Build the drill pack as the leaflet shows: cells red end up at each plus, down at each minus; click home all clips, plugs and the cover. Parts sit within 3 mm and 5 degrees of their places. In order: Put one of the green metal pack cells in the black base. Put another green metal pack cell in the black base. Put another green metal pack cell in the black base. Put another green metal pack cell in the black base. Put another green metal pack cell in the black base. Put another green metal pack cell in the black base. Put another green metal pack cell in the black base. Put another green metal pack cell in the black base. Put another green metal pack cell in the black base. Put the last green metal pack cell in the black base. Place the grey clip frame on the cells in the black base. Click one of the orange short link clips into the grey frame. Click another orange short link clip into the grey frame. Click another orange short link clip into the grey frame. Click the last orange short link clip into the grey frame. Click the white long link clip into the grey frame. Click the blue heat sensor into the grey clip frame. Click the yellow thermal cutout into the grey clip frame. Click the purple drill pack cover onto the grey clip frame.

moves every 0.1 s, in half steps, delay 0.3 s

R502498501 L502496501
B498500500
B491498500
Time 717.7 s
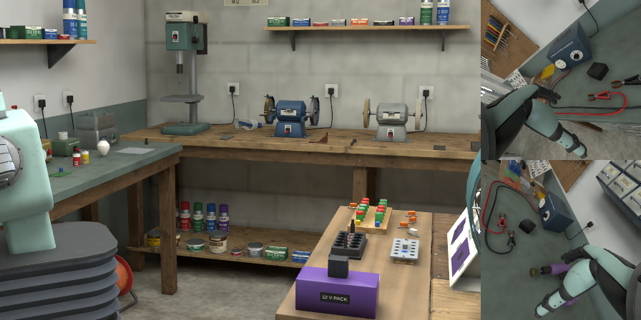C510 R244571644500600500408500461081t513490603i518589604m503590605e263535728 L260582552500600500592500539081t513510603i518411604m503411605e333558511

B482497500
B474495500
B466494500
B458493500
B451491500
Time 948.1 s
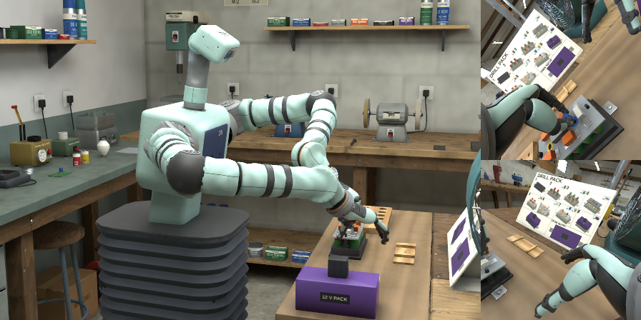C510 R572611604507586550599500485081t513490603i518589604m503590605e474565568 L572615646508600502405507530002t514472604i517452606m505462553e561546721

L497502503m500500502
L497504503t501494499i500505499
L499504504i500506498
Li501508497
Lt500493498i501509497
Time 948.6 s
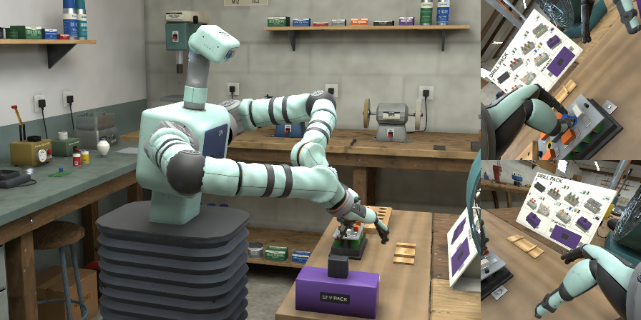C510 R572611604507586550599500485081t513490603i518589604m503590605e474565568 L571616646508600501405507530003t514473604i514452606m505463553e561546721

Lt500491497m500500499
Lt500490497i502509497
Lt500489496i502511496
L499498504t499490497m500500499
L499496504502500501500
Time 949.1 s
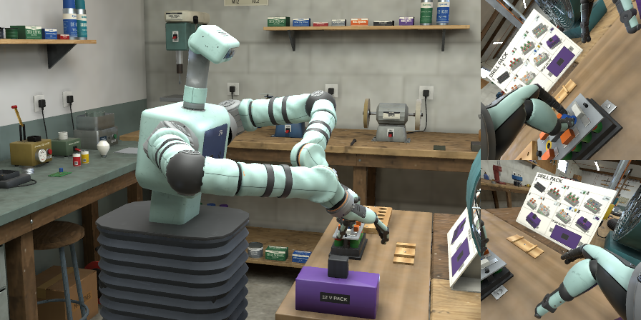C510 R572611604507586550599500485081t513490603i518589604m503590605e474565568 L571616646508600501405507530003t515472604i513452606m505462554e561547721

L501494503503500505500
L502494501503500511500
Lt499494498i501508497
L499496502501500503500t499496499i500505499m500500501
Lm500500502
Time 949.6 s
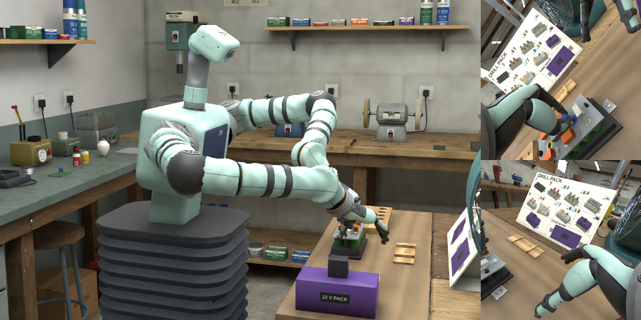C510 R572612604507586550599500485081t513490603i518589604m503590605e474565568 L571616646506600503405505530002t515472604i514452606m505462553e561546721

hold
L499496504m500500502
hold
hold
L497496501
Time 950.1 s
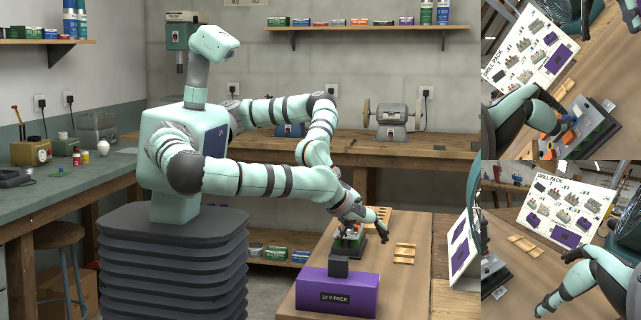C510 R572611604507586550599500485081t513490603i518589604m503590605e474565568 L572616646503600504405501530003t514473604i513452606m505463554e561547722

L496496499
hold
L497498501
L499500504
L499502504
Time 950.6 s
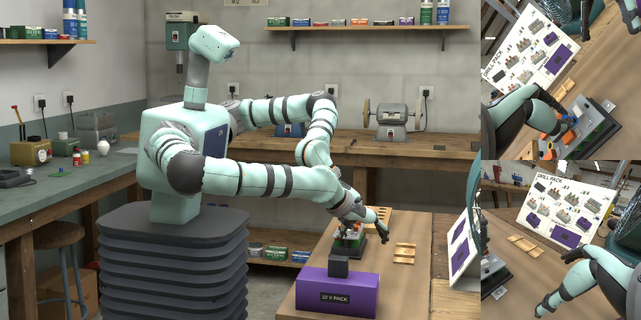C510 R572611604507586550599500485081t513490603i518589604m503590605e474565568 L571615646503600504405501530003t514473604i513452606m505463556e561547721

L499502502
L497502501
Lt500494498i501507497
L499498504t500495499i501505498
hold
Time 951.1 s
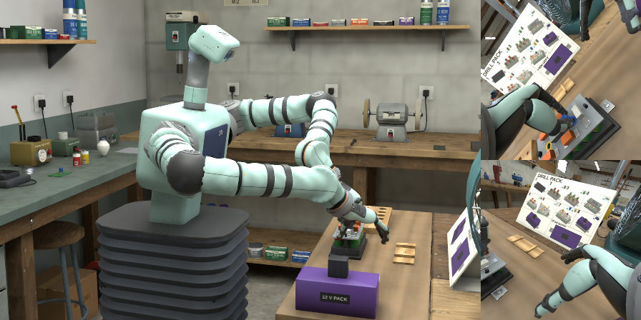C510 R572611604507586550599500485081t513490603i518589604m503590605e474565568 L571616646503600504405501530003t514473604i513452606m505463556e561547721

hold
L499500502
L499502502
L497504503
L497504503
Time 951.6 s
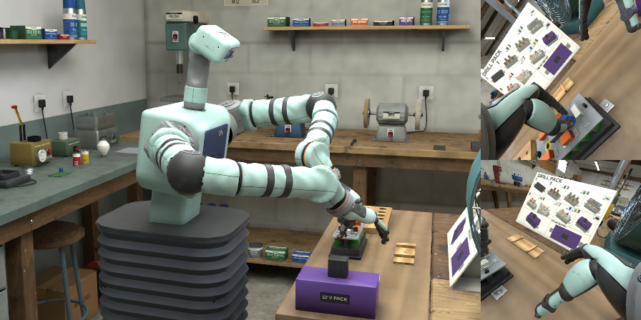C510 R572611604507586550599500485081t513490603i518589604m503590605e474565568 L571616646503600504405501530003t514473604i513452606m505462556e561547721

L499502502
L499502502
L499500504
hold
hold
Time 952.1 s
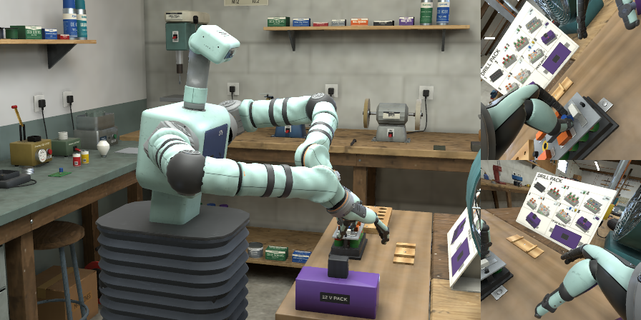C510 R572612604507586550599500485081t513490603i518589604m503590605e474565568 L571618646503600504405501530003t514473604i513452606m505462556e561548721

L499500504t500494498i501507498
L499502504t500491497i501509497m500500499
L499504504t500490497i502510497m500500498
L499506504t500488496i502512495
L498506506t500487495i502514494m500500498
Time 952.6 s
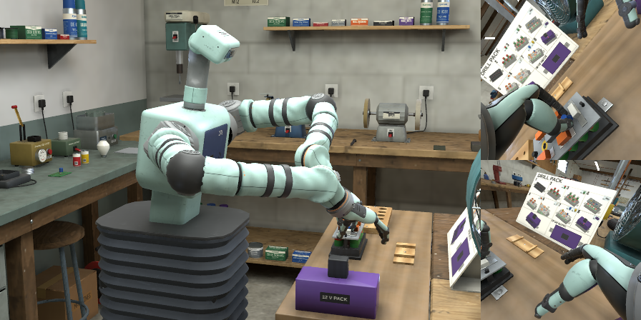C510 R572611604507586550599500485081t513490603i518589604m503590605e474565568 L571619646503600504405501530003t514473604i514452606m505462556e561549721

L500508506t500485494i502516493
Lt501483494i504518493
Lt501481493i504519492
hold
hold
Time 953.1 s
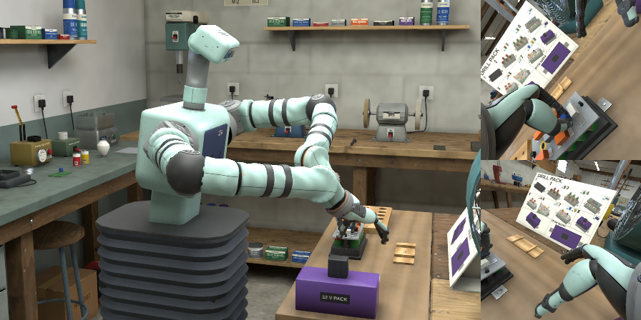C510 R572611604507586550599500485081t513490603i518589604m503590605e474565568 L571619645503600504405502530002t514472604i513453605m505462553e561549721

L500504506
L500500506
L500498506
L500494506
L500492506
L500490506
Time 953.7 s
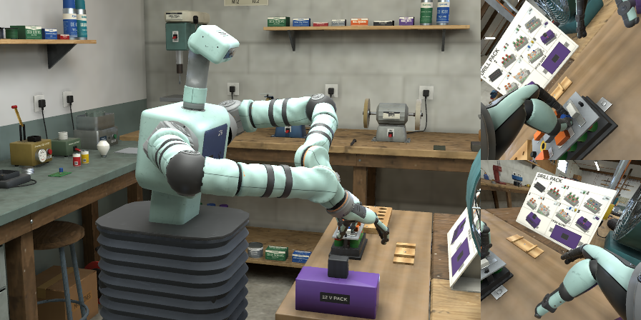C510 R572612604507586550599500485081t513490603i518589604m503590605e474565568 L571619645503600504405501530001t514471604i513453605m505462553e561549721

hold
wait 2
L500498506
L500502506
hold
hold
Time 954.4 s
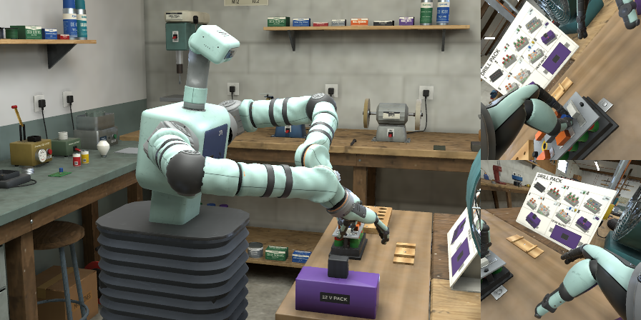C510 R572611604507586550599500485081t513490603i518589604m503590605e474565568 L571618646503600504405501530001t514471604i513453605m505462553e561548721

hold
Lt500490497i502510496
Lt499500500i500501500
Lt500501500i500499500
Lt500501500i500498500
Lt500502500
Lt499502500i499498500
Lt498505500i499493500m500500502
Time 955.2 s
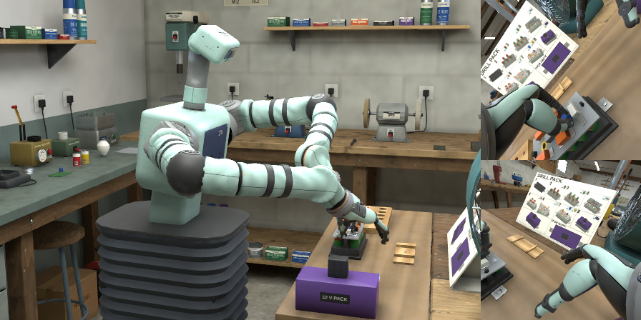C510 R572611604507586550599500485081t513490603i518589604m503590605e474565568 L571619646503600504405501530004t514473604i513451606m505462553e561549721

Lt498506500i499492499m500503504
Lt497507500i499491499m500501506
Lt497506500m500500503
L497494501i500499500m500500502
L497486501i500502501m500500502
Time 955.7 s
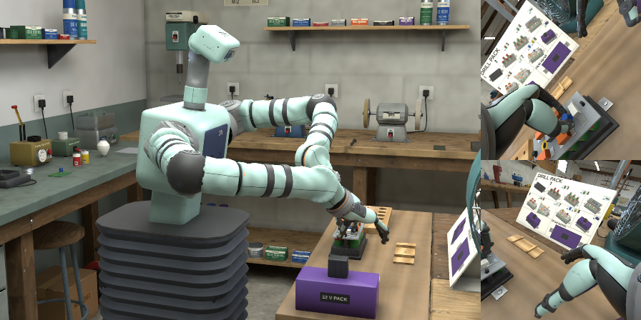C510 R572611604507586550599500485081t513490603i518589604m503590605e474565568 L571619646503600504405501530009t514476604i513447605m505463555e561549721

L499474504t500499501m500500502
L499460504t501496500m500500502
L497464501t501495500m500500502
L497480501m500500502
hold
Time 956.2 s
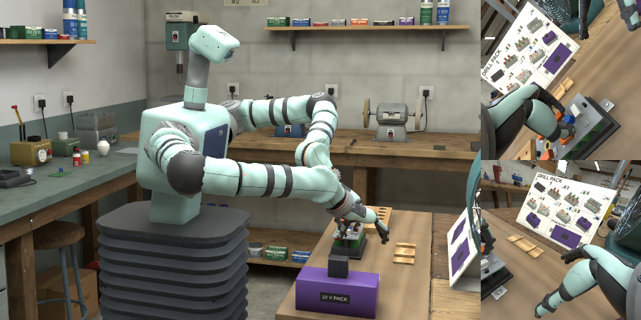C510 R572612604507586550599500485081t513490603i518589604m503590605e474565568 L572616646503600504405501530016t512482604i513443605m505464559e561547722

Lm500499501
hold
L502494513
L509490530
L511490544500508500500t500501500
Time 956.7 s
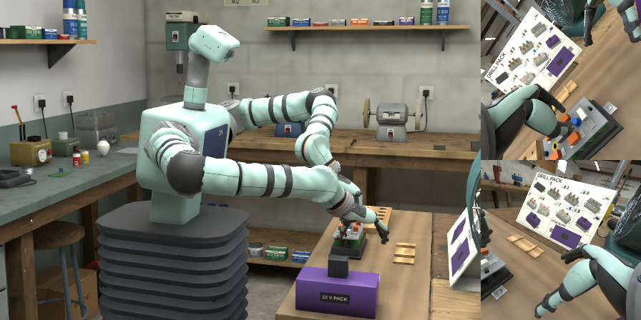C510 R572612604507586550599500485081t513490603i518589604m503590605e474565568 L571612646503600504405501530011t512477604i513444606m505464562e560544722

L512496548499520502500
L512500548499530502500
L514502547499534502500
L512502546499534502500i500499500
L512502546499532502500
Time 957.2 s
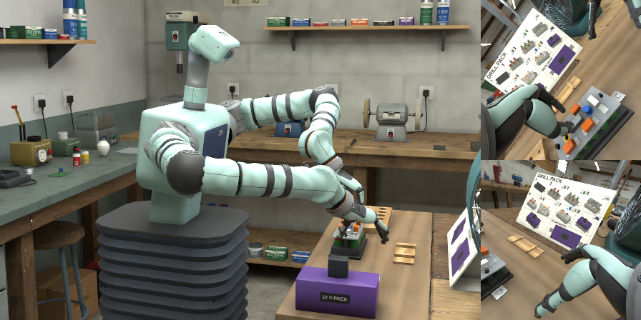C510 R572611604507586550599500485081t513490603i518589604m503590605e474565568 L574611655502600503408501540012t512478604i513444606m505463562e564544732

L513502544499532502500t500501500
L513502544499532502500
L514502547499532502500i500499500
L514502547499534502500t500501500
L512502546499534502500i500499500
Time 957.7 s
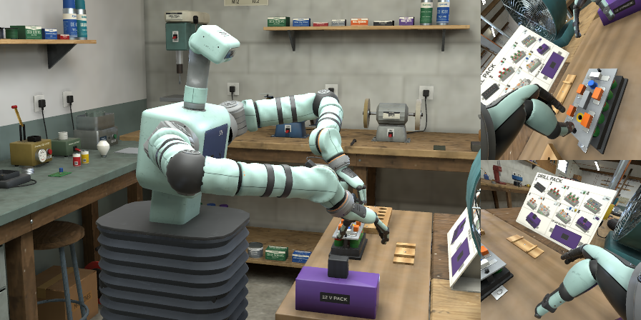C510 R572611604507586550599500485081t513490603i518589604m503590605e474565568 L578612667502600502426500567013t512478604i513443606m505463562e568548752

L512502546499532502500
L512502546499532504500t501501500i500499499
L515502545499534502500
L515502545499534502500t501502500i500498500e488498538
L512502546499532502500t500501500
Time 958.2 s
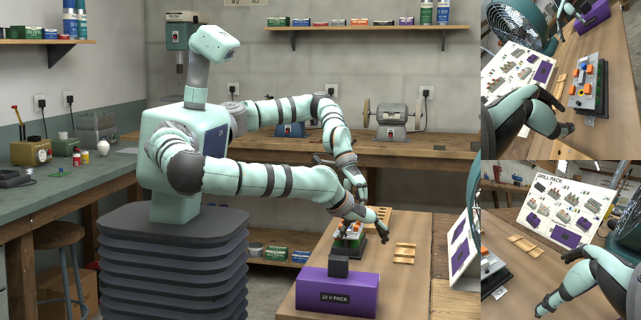C510 R572611604507586550599500485081t513490603i518589604m503590605e474565568 L582613679501600501450500587014t512479604i513442606m505463562e566551770

L513508544500526500500
L512524542
L508534534
L504538520
L501534509
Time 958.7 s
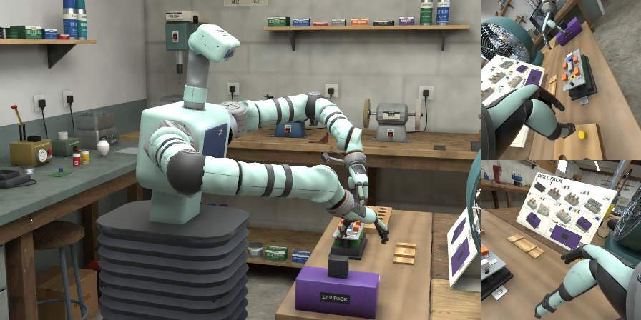C510 R572611604507586550599500485081t513490603i518589604m503590605e474565568 L585615690500600500475500597017t513481604i513440605m505463562e562552782

L497524501
L498518499500500500500
L497516501
L497510501
hold
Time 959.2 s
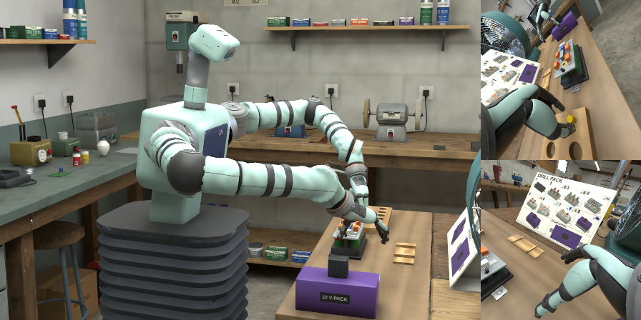C510 R572611604507586550599500485081t513490603i518589604m503590605e474565568 L587625695500600500476500597017t513481604i513440605m505463562e562557784

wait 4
L497498501
hold
hold
hold
Li500501500
Lt500495499i500505499
L498498499t500498500i500502500
Li500502500
Lt500496499i500505499m500500499
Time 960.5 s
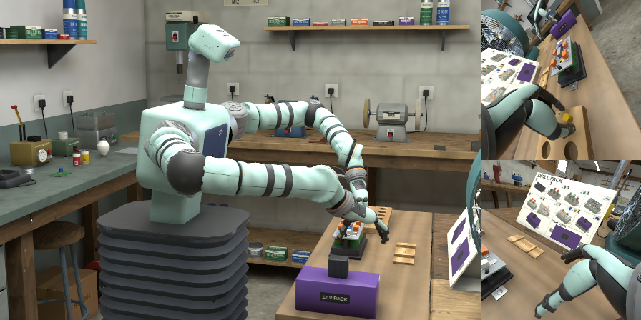C510 R572611604507586550599500485081t513490603i518589604m503590605e474565568 L587627695500600500476500597016t513481604i513440605m505463562e562559784

Lt500501500i500501500m500500501
Lt500497499i500504499m500501500
Lt500501501i500499501m500500501
Lt500498501i500503501
Lt500498501
Lt500496500i500505500
Lt500495500i501507500
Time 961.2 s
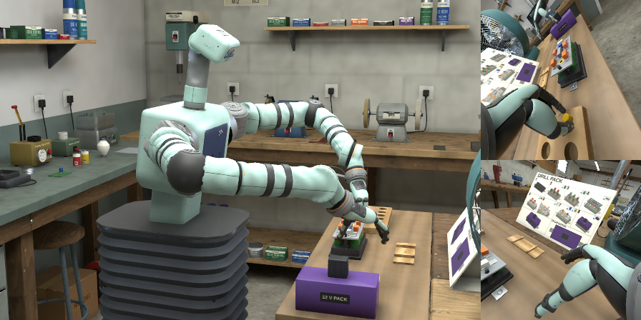C510 R572611604507586550599500485081t513490603i518589604m503590605e474565568 L587628695500600500476500597010t513477604i513445605m505464562e562559784

Lt500495500i501507500
Lt500499500i501504500
Lt500496499i500505498m500500499
Lt500492497i501509496m500500497
Lt501488496i501511495
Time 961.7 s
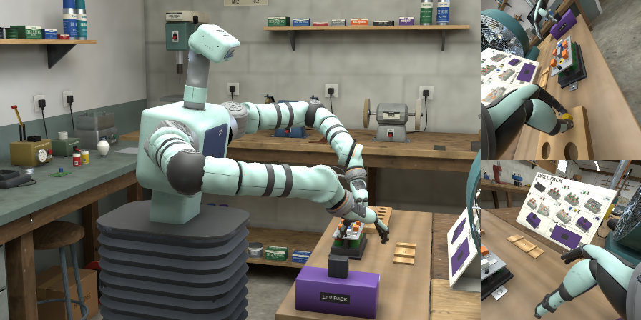C510 R572611604507586550599500485081t513490603i518589604m503590605e474565568 L587627695500600500476500597004t513474605i513450607m505463563e562559784

Li502510496m500500497
Lt501487496i502511496m500500497
hold
Lm500500497
hold
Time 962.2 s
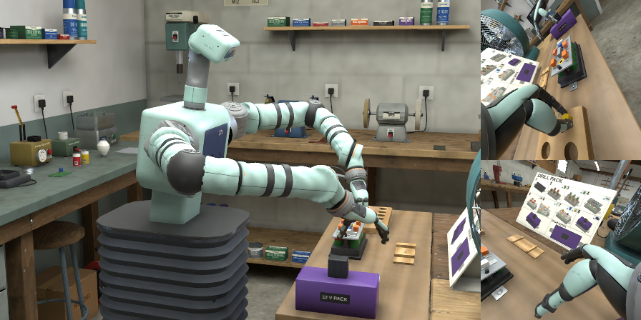C510 R572611604507586550599500485081t513490603i518589604m503590605e474565568 L587628695500600500476500597003t513473604i513452605m505463560e562559784

Lt502489497m500500497
L497494501
L497486501
L497480501m500500498
L497478501
L497474501
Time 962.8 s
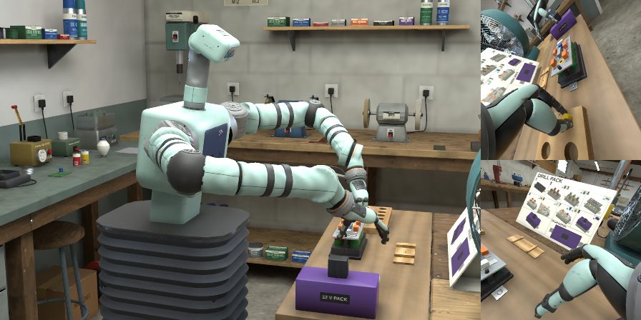C510 R572611604507586550599500485081t513490603i518589604m503590605e474565568 L587627695500600500476500597003t513473604i513451605m506463555e562559784

L497470501
L497460497
L494446487
L487444470
L481450449
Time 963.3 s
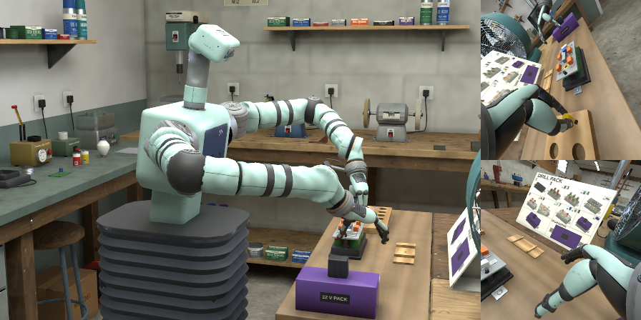C510 R572611604507586550599500485081t513490603i518589604m503590605e474565568 L587621695500600500476500597003t513473604i513451605m506463553e561556785

L477466436e519480443
L475484429e519486437
L473492428
L472494430
L474500439
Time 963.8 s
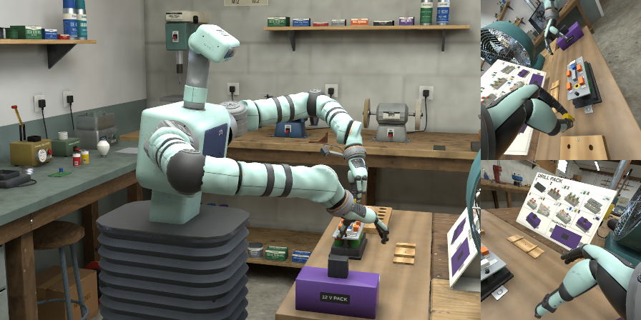C510 R572611604507586550599500485081t513490603i518589604m503590605e474565568 L583609684500600500476500597003t513473604i513451605m506463553e564549777

L480506451
L487510468
L494512487
L496514499
L496514501
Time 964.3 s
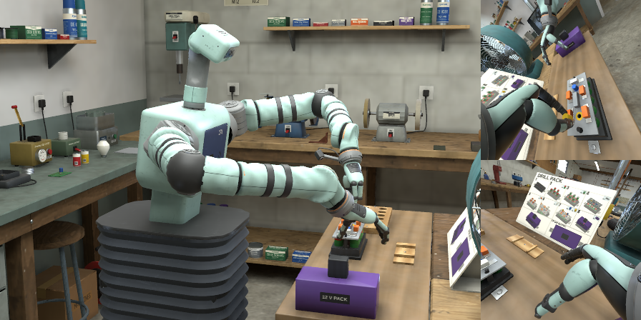C510 R572612604507586550599500485081t513490603i518589604m503590605e474565568 L577609666500600501476499597003t513473604i513451605m506463553e567549760

L496510501
L497504501
hold
hold
hold
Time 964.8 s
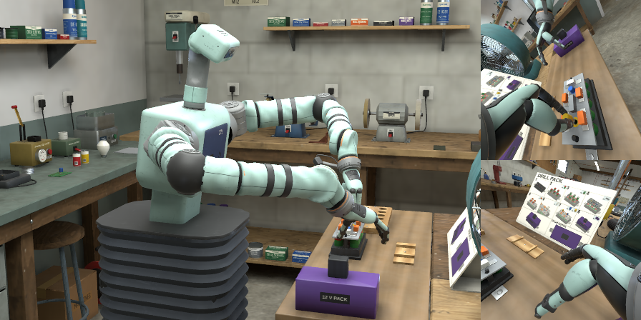C510 R572611604507586550599500485081t513490603i518589604m503590605e474565568 L576614663500600500476500597003t513473604i514451605m506463553e568552758

hold
Lt502488496m500499499
L499498504
hold
L499496504
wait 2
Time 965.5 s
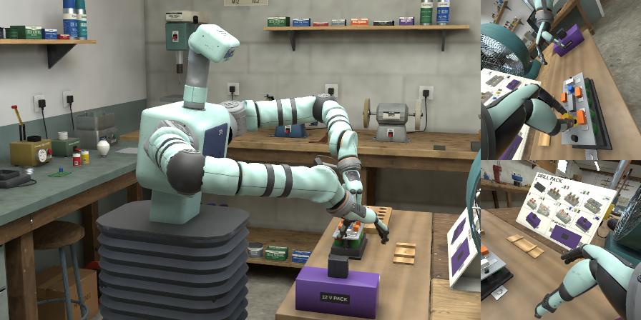C510 R572611604507586550599500485081t513490603i518589604m503590605e474565568 L576614663500600500476500597003t513473604i513451605m506462552e568552758

L499500502497500501500
L499502502496500501500
L501502503496500501500
L499502502496500501500
L499500502497500501500
hold
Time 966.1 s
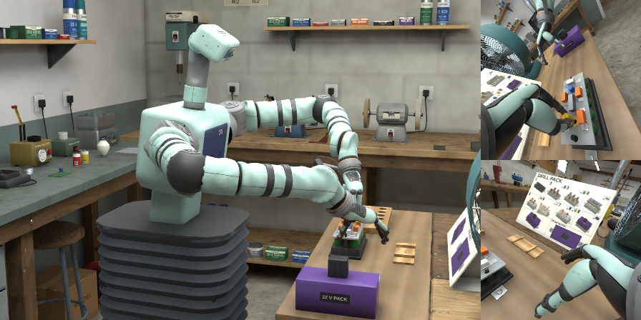C510 R572611604507586550599500485081t513490603i518589604m503590605e474565568 L577614663499600498476501597003t514472604i513451605m506462552e568553759

hold
L497498503
hold
L497498503
hold
L497500503
L497502501
L497504501
